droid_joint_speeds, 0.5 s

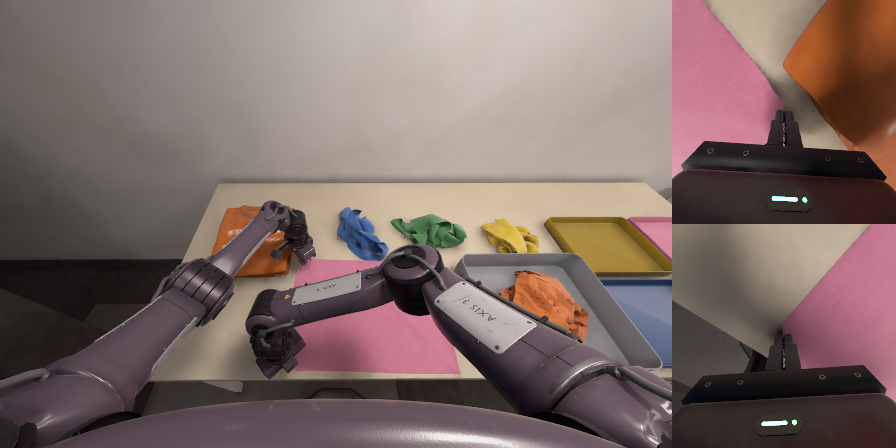R joints 59 -15 -114 72 -66 -23 -45, 266 135 14, 0 0 -100, 68 -73 0, 2. L joints 48 4 -38 29 -58 -54 -150, 582 121 13, 0 0 -100, 73 68 0, 2. Torso joints 852. Base. Head 0 50. Camera 131 2 763, 64 0 -77, 0 -100 0

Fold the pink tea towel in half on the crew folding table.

[0.04, 0.11, 0.05, 0.25, -0.01, -0.16, 0.24, 1.00, 0.02, -0.09, 0.25, -0.05, 0.01, -0.31, 0.03, 1.00, 0.004, 0.000, 0.000, 0.000, 0.00, 0.00]
